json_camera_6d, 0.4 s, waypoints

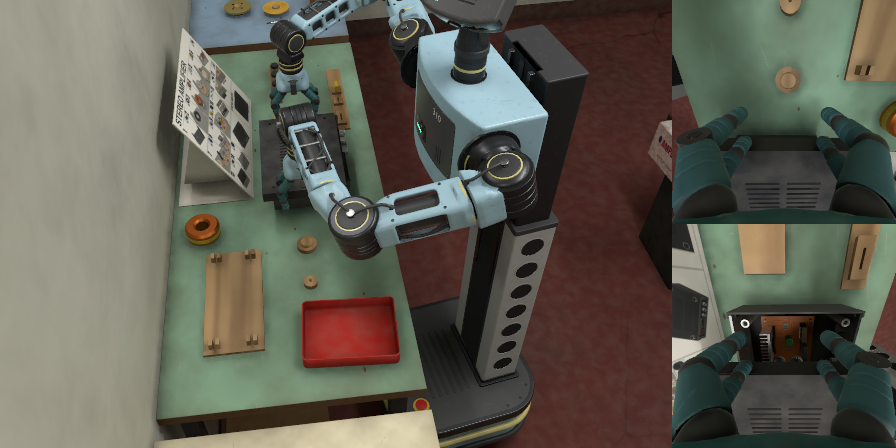R -105 -296 1768, 4 68 74, 99 -11 4, 76, tips 18 -46 131, 19 46 131, -19 46 131, -19 -46 132. L -71 -61 1546, 4 69 72, -99 10 -5, 76, tips 19 46 131, 19 -46 131, -19 -46 131, -19 47 132. Base. Camera 2030, -4 -68 -73
{"right": {"position": [-0.105, -0.296, 1.768], "rotation": [-0.106, -0.729, 0.676, 0.994, -0.105, 0.042], "gripper": 0.076, "thumb": [0.018, -0.046, 0.131], "index": [0.019, 0.046, 0.131], "middle": [-0.019, 0.046, 0.131], "ring": [-0.019, -0.046, 0.132]}, "left": {"position": [-0.071, -0.061, 1.546], "rotation": [0.107, 0.717, -0.689, -0.994, 0.103, -0.047], "gripper": 0.076, "thumb": [0.019, 0.046, 0.131], "index": [0.019, -0.046, 0.131], "middle": [-0.019, -0.046, 0.131], "ring": [-0.019, 0.047, 0.132]}, "base": [0.000, 0.000, 0.000]}

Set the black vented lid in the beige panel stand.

{"right": {"position": [-0.115, -0.230, 1.704], "rotation": [-0.107, -0.720, 0.685, 0.993, -0.105, 0.044], "gripper": 0.076, "thumb": [0.018, -0.046, 0.131], "index": [0.019, 0.046, 0.131], "middle": [-0.019, 0.046, 0.131], "ring": [-0.019, -0.046, 0.132]}, "left": {"position": [-0.081, -0.005, 1.491], "rotation": [0.107, 0.721, -0.684, -0.993, 0.105, -0.044], "gripper": 0.075, "thumb": [0.019, 0.046, 0.130], "index": [0.019, -0.046, 0.131], "middle": [-0.019, -0.046, 0.131], "ring": [-0.019, 0.046, 0.131]}, "base": [0.000, 0.000, 0.000]}
